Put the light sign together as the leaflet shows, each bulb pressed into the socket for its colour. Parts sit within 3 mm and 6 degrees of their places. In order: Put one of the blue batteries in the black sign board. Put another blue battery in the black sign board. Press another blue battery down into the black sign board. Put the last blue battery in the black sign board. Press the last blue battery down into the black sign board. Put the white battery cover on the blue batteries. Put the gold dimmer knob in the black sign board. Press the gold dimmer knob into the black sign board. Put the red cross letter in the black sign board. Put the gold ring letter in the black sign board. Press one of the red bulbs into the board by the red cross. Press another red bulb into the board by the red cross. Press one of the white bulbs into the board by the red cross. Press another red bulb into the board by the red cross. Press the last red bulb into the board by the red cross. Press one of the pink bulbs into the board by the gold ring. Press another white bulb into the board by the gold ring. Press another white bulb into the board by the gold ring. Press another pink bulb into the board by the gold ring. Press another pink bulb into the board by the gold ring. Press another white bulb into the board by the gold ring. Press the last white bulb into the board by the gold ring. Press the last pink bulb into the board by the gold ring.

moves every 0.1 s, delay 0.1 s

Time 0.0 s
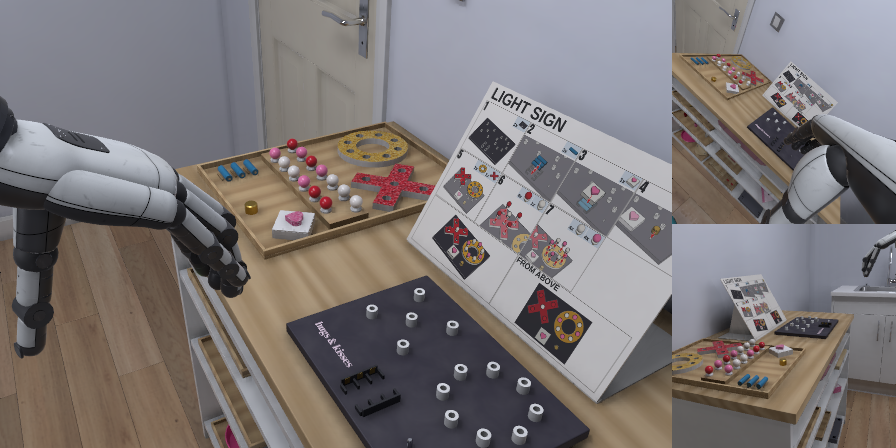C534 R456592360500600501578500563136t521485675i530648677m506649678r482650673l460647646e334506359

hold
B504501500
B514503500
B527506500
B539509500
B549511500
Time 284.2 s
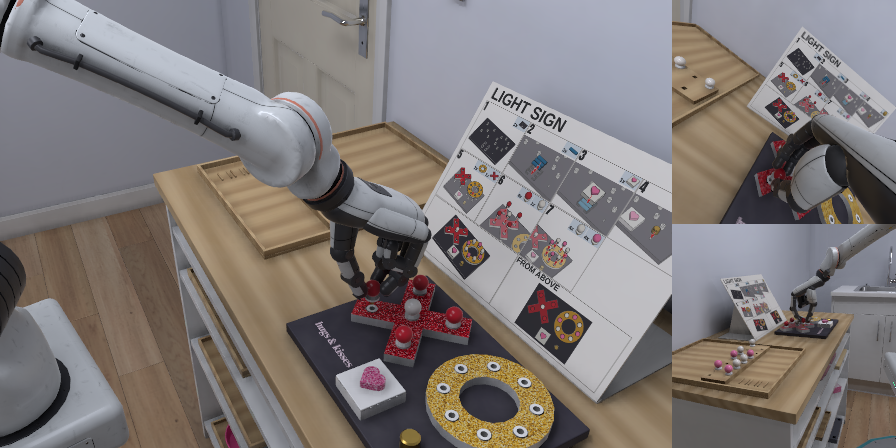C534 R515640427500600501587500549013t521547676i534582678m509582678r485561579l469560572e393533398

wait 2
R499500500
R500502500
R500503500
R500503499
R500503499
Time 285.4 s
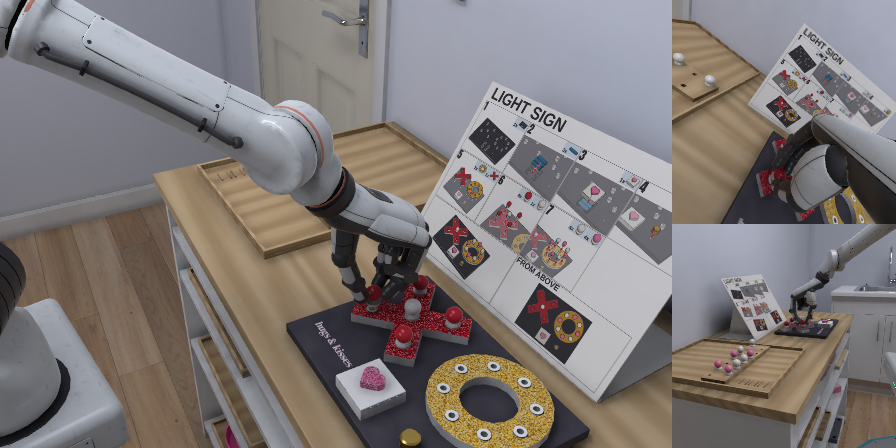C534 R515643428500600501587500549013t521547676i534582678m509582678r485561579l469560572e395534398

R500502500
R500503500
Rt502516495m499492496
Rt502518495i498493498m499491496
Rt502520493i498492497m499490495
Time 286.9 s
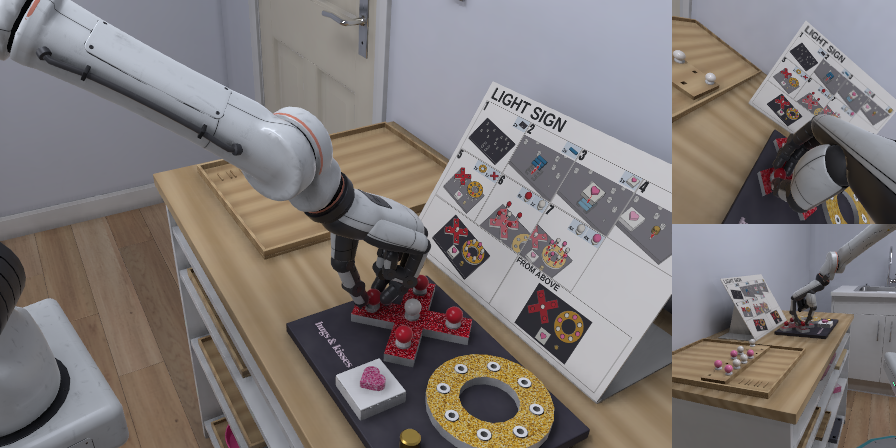C534 R515645428500600501587500549012t521548676i533582677m509582677r485561579l469560572e396534398

R500506500
hold
R500505500
R500505500
R500506500
R500507500
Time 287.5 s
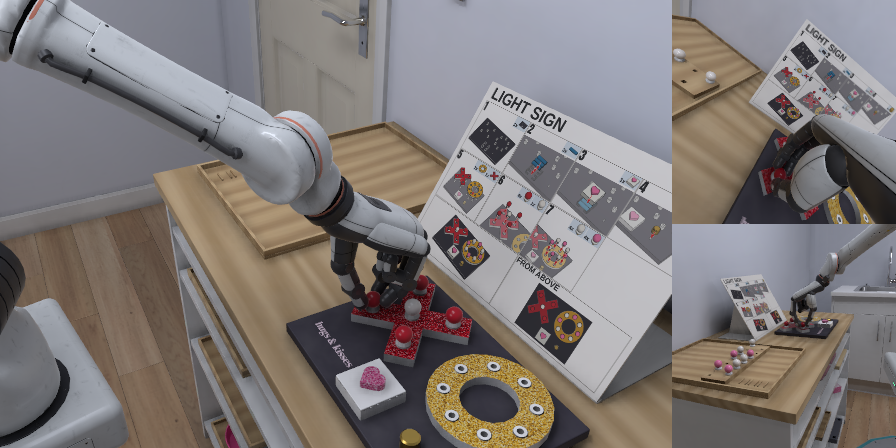C534 R515646428500600501587500549012t522548676i533582677m509581677r485561579l469560572e396534398

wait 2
R500505500t501514496i499494498m500493497
R500502500t500501500i500499500m500499500
R500501500t500499500i500501500m500501500
R500498500t500499500i500502500m500502500
R500493500t500499500i500503500m500502500
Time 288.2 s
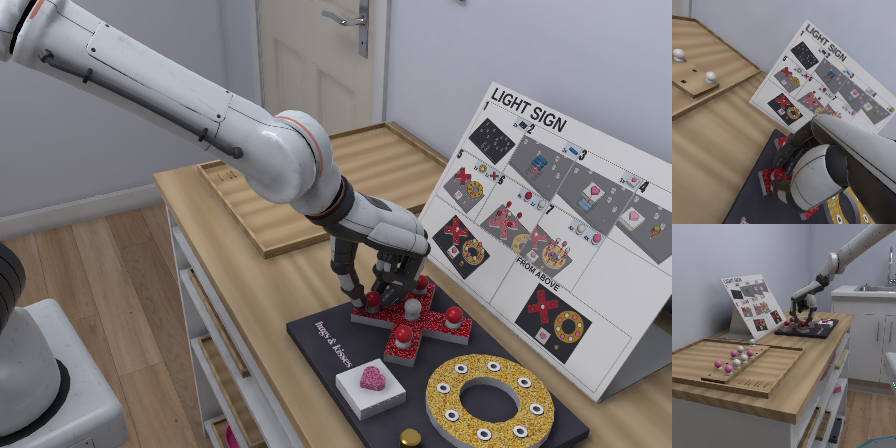C534 R515646428500600501587500549015t522546676i534583677m509582677r485561579l469560572e396534398

R500487500t500498500i500503500m500503500
R500482500t500494500i500507500m500508500r500498505l501497503
R500482500t500495500l500498504
R500488500i500505500r500497509l501497508
Rm500502500r500499506l500499505
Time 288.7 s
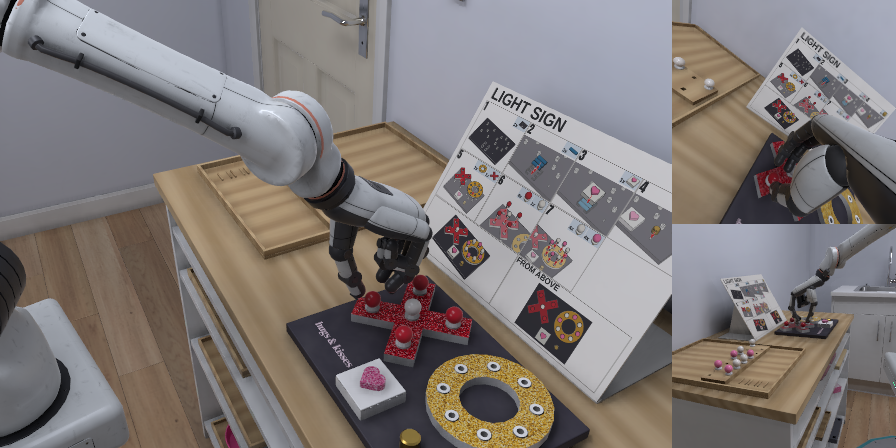C534 R515639428500600501587500549028t522541676i534590677m509590677r486559583l469558575e393533398

Rr500500505
Rr500500503l501500502
R499499501i500500501m500501501r500500503l501500502
R497495508r500500503l501500502
R495492518r500499502l500500502
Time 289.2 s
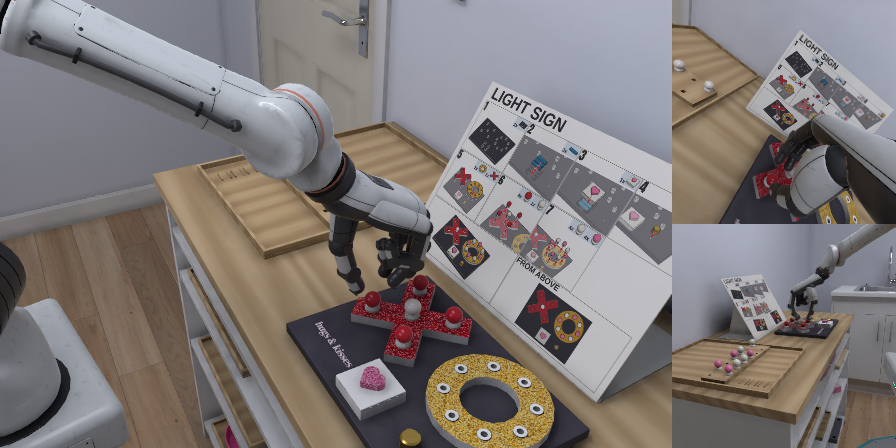C534 R515638428500600501587500549031t522540676i534592678m509592678r486558591l470556582e393533398

R493493530l500500502
R492495539l500499502
R492496544
R492497545
R491497545
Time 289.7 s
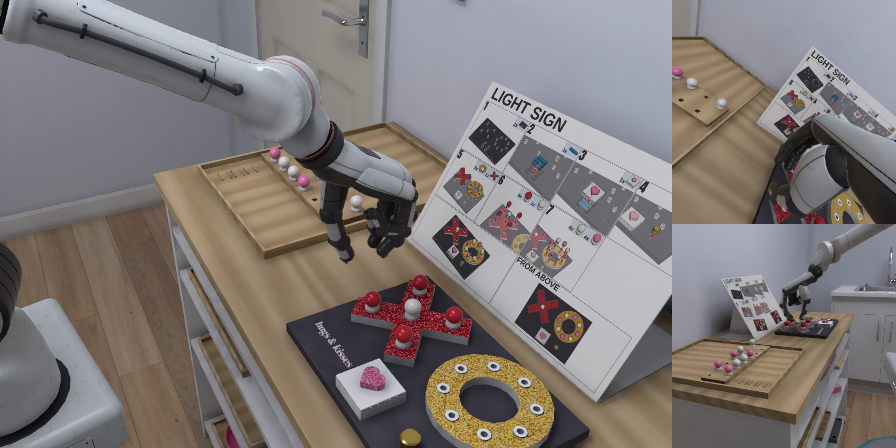C534 R511635445500600500587500549031t522540676i534592678m509593678r486557593l469555584e391533398

R490497546
R489498546
R490500546
R491500546
R491501547
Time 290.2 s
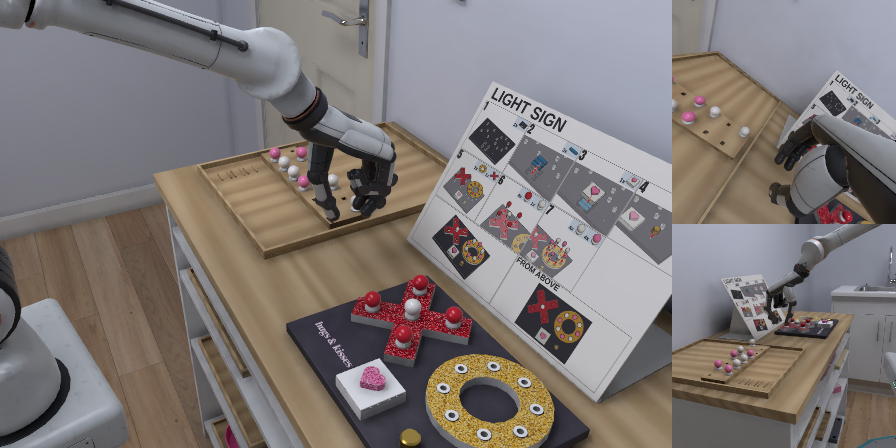C534 R506634470500600500587500549031t522540676i534592678m509593678r486557593l469555585e395534401

R491501546
R491501544
R492501544
R492502545
R491503545
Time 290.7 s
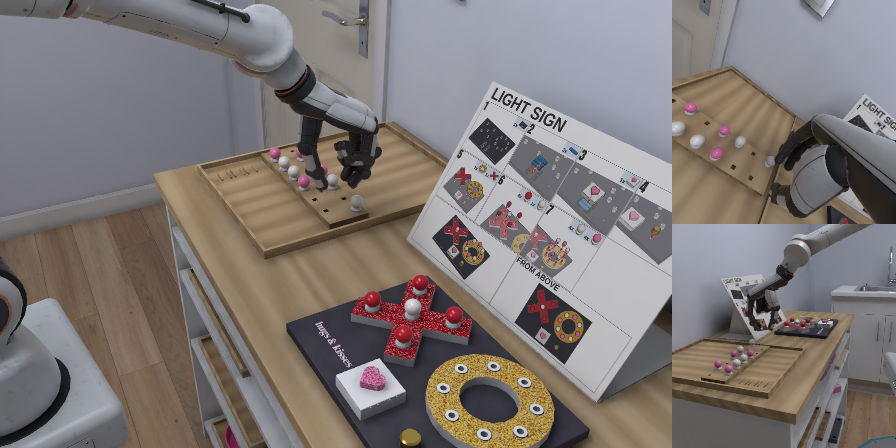C534 R501635495500600500587500549031t522540676i534592678m509593678r486557593l469555585e402535409

R490503544
R490504545
R489506544
R492509536
R495512529
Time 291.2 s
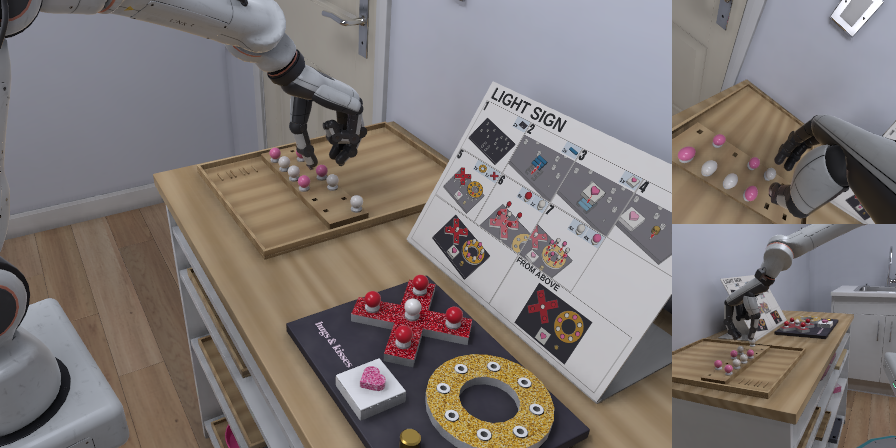C534 R495638521499600500587501549031t522540676i534592678m509593678r486557593l469555585e409539423

R497514518
R498513508
R499507502
hold
hold
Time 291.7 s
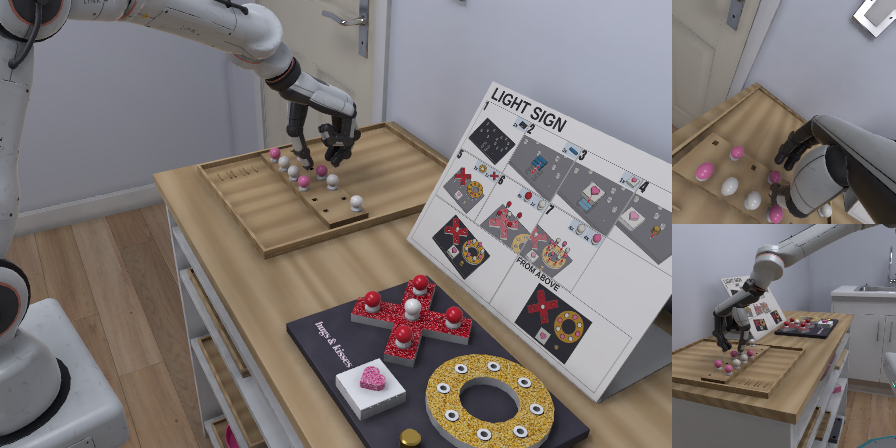C534 R494644530500600500587500549031t522540676i534592678m509593678r486557593l469555585e412543430

hold
hold
hold
R500499498
R500499497
hold
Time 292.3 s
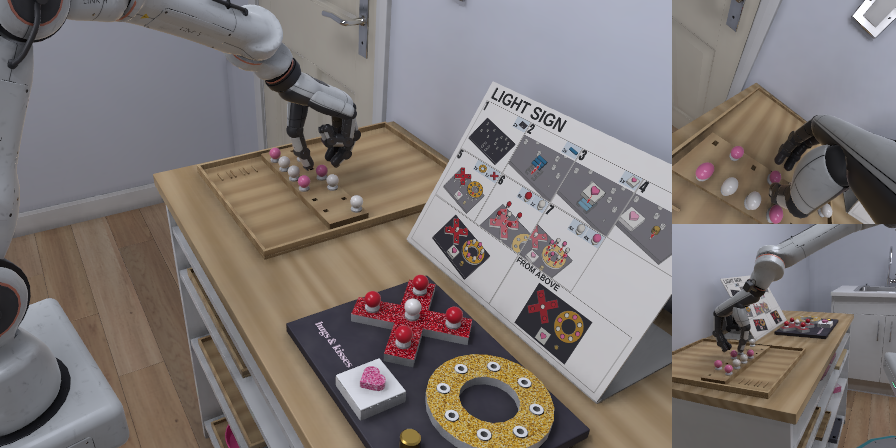C534 R494644530500600501587500549031t522540676i534592678m509593678r486557593l469555585e412542430

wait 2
R500500499
R499502500
R499504500
R499505499
R499505499
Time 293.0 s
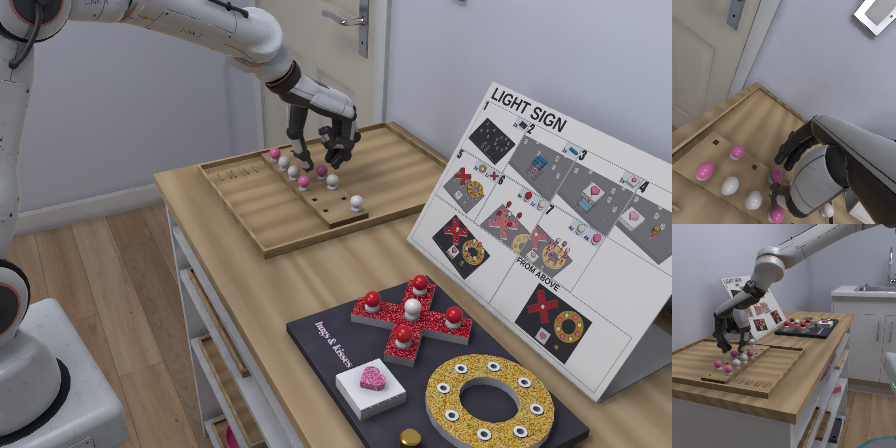C534 R494646530500600501587500549031t522540676i534592678m509593678r486557593l469555585e412543430

R499505499
R500504498
R500504498
R500503499
hold
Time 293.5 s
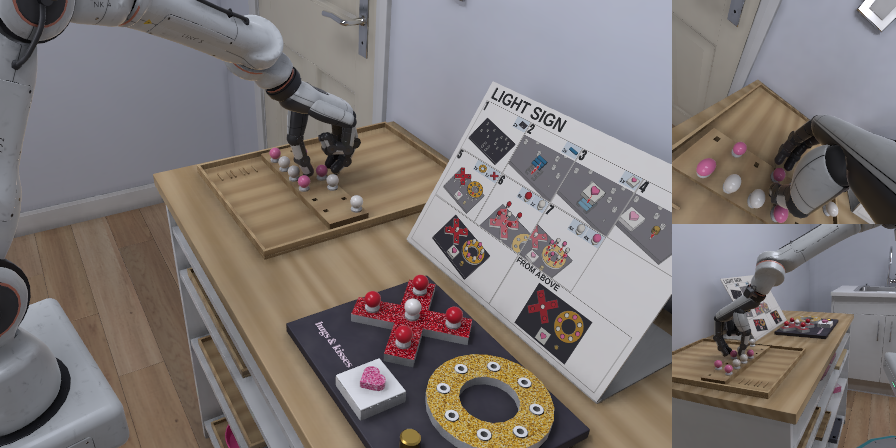C534 R494649530500600501587500549031t522540676i534592678m509593678r486557593l469555585e413543431

hold
hold
Rt500504501i500494500m500494500
hold
Rt500504500i500493499m500494499
Rt500506500i500493500m500494500
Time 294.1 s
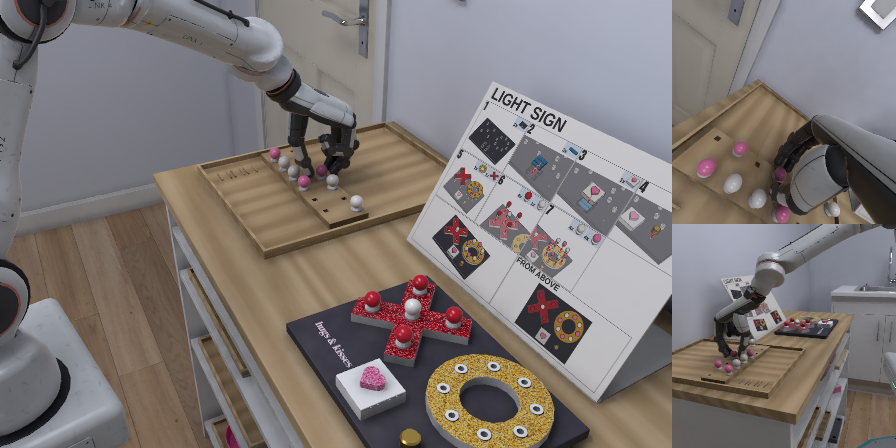C534 R494649530500600501587500549024t522543677i534588679m509589678r486557593l469555585e413543431

Ri500494500m500495500
Rt499500500i500494500m500499500
Rt500507497i499497498m500497498r500500499l501500499
Rt501517495i498494497m500493497r500500496l501501496
Rt502519494i498494497m500492496
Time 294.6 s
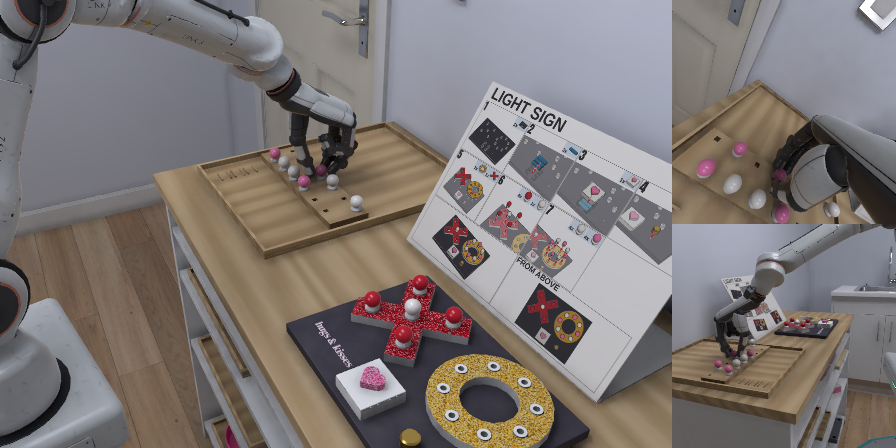C534 R494649530500600501587500549016t521545677i534581678m509584678r486557593l470555584e413543431

Rt502516496m499493497r500500496l501501496
Rm499492497r500500496l501501497
R500498499r500501496l501501497
R500497499r500501496l500501497
R500495499
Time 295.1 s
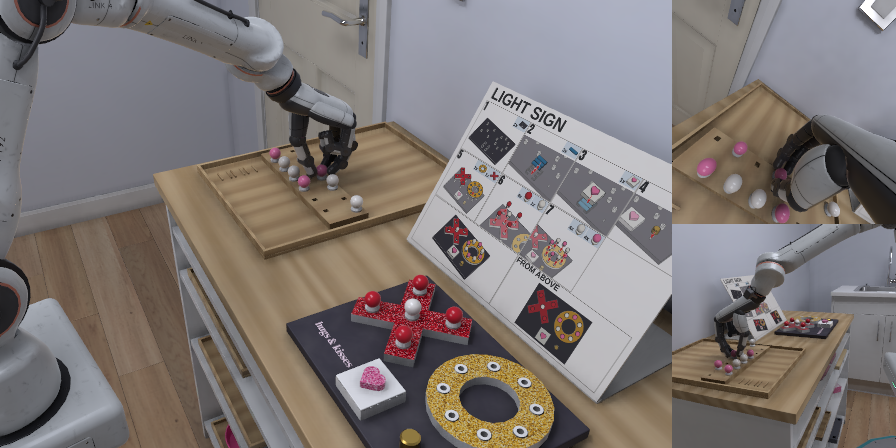C534 R494649530500600500587500549014t521547677i534581678m508584678r486557587l470557578e413543431

R500493499r500501496l500501497
R500493499
R500493499r500501497l500501497
R500493499r500502498
R499493498
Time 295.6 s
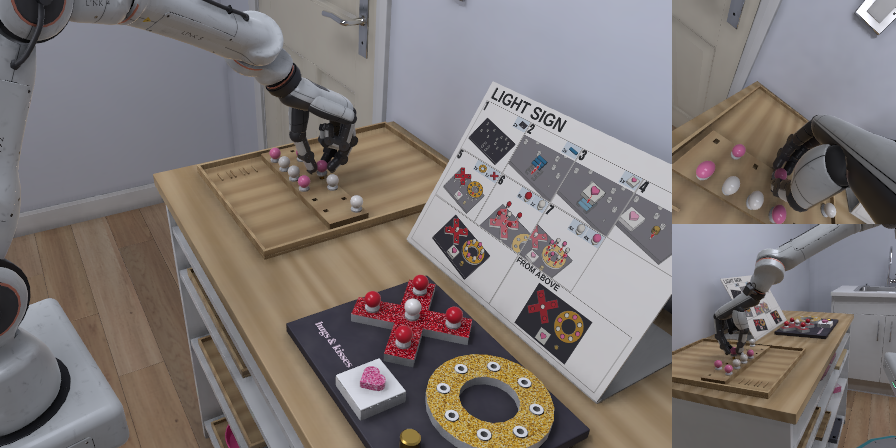C534 R494646530500600501587500549014t521547677i534581678m508584678r486558582l470559574e412543431

R499493498r499502498
R499492499
R500493499
R500493499
R500493498
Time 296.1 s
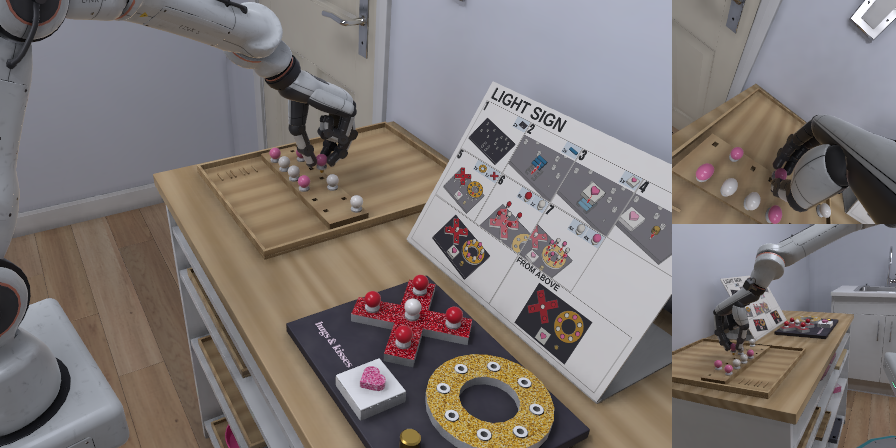C534 R494643530500600501587500549014t521547677i534581678m508584678r486560580l469559573e412542430

R499493498
R499493499
R499494499
R500496499
hold
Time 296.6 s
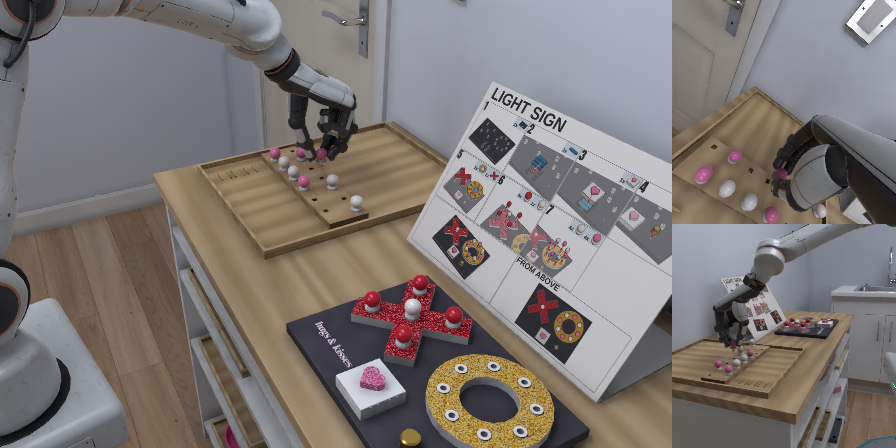C534 R494640530500600501587500549014t521547677i534581678m508584678r486560580l469559573e411542429

hold
R501492491
R504485482
R507484470t502516495i499493498
R510488460
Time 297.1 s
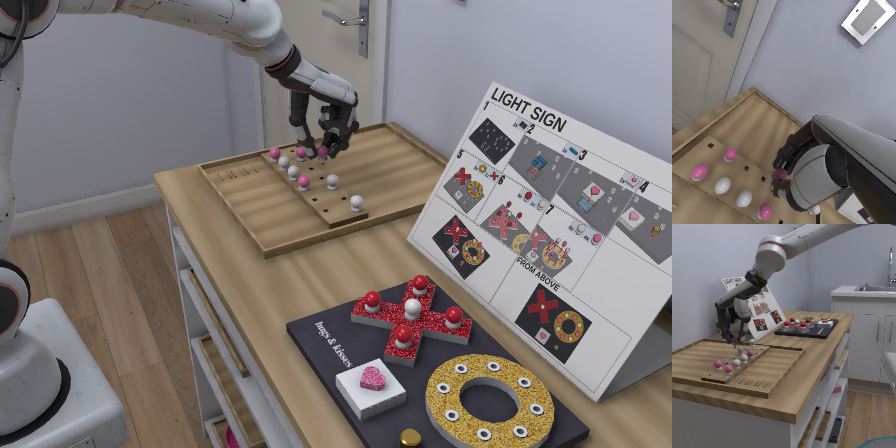C534 R495637527500600501587500549014t521547677i534581678m508584678r486560580l469559573e410540426

R511491455500501500500m500492496
R511493454500502500500t502518494i498492497m500490496
R510494452500503501500t502520493i498490496m500489495
R510493453499503501500t502521493
R510494452499502500500
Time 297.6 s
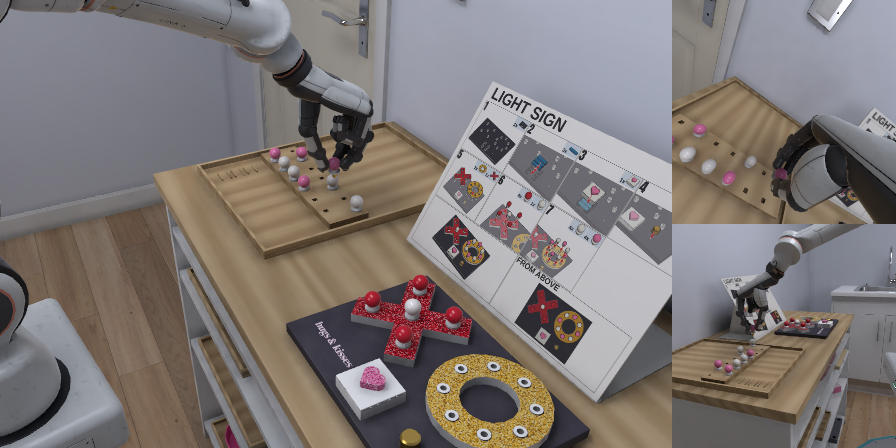C534 R501632503500600502588499547013t521548676i534581678m509584678r486560580l469559573e404536412

R510495452499502500500
R511497452499503500500
R511499454499503500500
R512499454499502500500
R512498454499502500500
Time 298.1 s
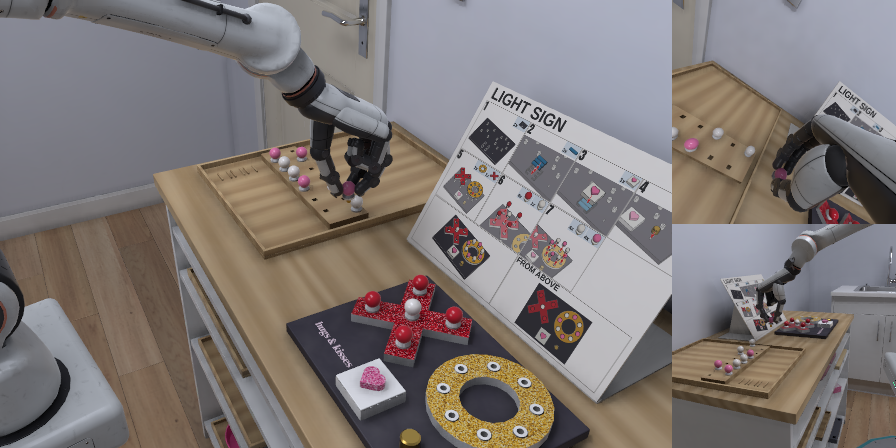C534 R507631477500600502590500543013t521548676i534581677m509584678r486560580l469559573e397534403

R513498453499503500500
R513499453499503500500
R513499453499502500500
R513499454499502500500
R513499454499503500500
